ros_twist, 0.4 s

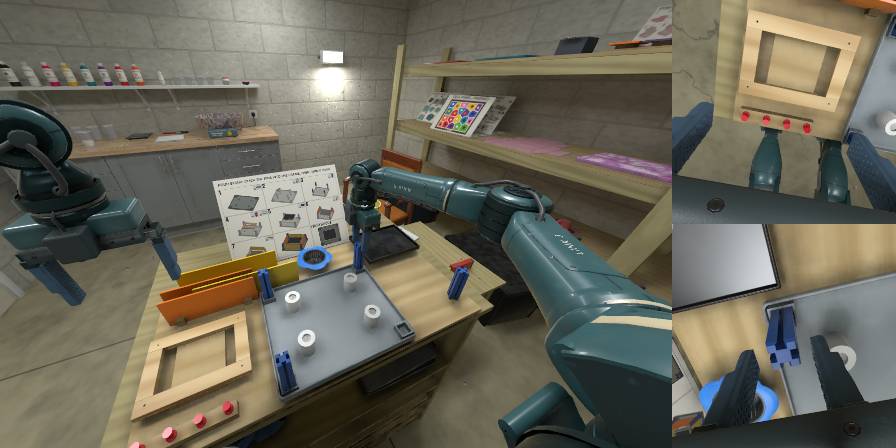R 567 -305 134, 0 0 -100, -100 -1 0, 44. L 447 160 282, 0 0 -100, 0 -100 0, 110. Base. Head -23 33. Camera 112 -35 536, 77 -33 -54, -39 -92 0

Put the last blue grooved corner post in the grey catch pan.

right_twist: {linear: {x: -0.094, y: -0.095, z: 0.074}, angular: {x: 0.00, y: 0.00, z: -0.28}}
right_gripper: {position: 0.043}
left_twist: {linear: {x: 0.000, y: 0.000, z: 0.000}, angular: {x: 0.00, y: 0.00, z: 0.00}}
left_gripper: {position: 0.110}
cmd_vel: {linear: {x: 0.000, y: 0.000}, angular: {z: 0.000}}
head: {pan: 0.00, tilt: 0.00}
